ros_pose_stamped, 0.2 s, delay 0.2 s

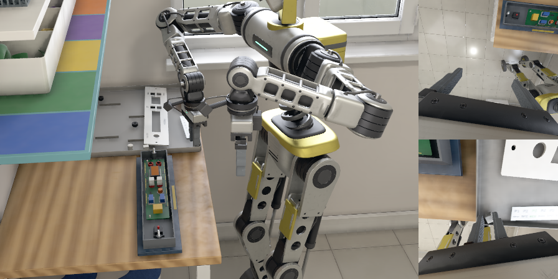R 251 -187 35, 0 0 -100, -1 -100 0, 20. L 358 380 319, 0 0 -100, -42 -91 0, 110. Base. Camera 894 1469 1075, -33 -80 -51, -92 39 -1
right_pose: {position: {x: 0.2511, y: -0.1867, z: 0.0348}, orientation: {x: -1.000, y: 0.003, z: -0.002, w: 0.001}}
right_gripper: {position: 0.0200}
left_pose: {position: {x: 0.3582, y: 0.3796, z: 0.3191}, orientation: {x: 0.976, y: -0.217, z: -0.001, w: 0.001}}
left_gripper: {position: 0.1100}
base: {forward: 0.0000, left: 0.0000, turn_left: 0.000}

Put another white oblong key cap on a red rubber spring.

right_pose: {position: {x: 0.2521, y: -0.1859, z: 0.0269}, orientation: {x: -1.000, y: 0.011, z: -0.001, w: 0.000}}
left_pose: {position: {x: 0.3582, y: 0.3798, z: 0.3187}, orientation: {x: 0.976, y: -0.217, z: -0.001, w: 0.001}}
